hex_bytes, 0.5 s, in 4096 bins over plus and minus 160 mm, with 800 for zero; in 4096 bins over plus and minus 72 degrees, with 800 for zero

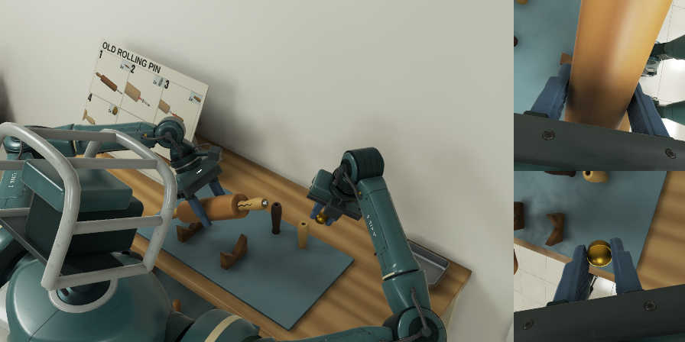R 129 877 933, -25 90 34, 91 35 -24, 24. L -97 950 1018, 45 82 -36, -63 0 -78, 54. Base. Camera 1957, 0 63 78, 100 1 0

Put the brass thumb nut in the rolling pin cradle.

7E792CB5B690754953FFF8008008008008008009A6800800800
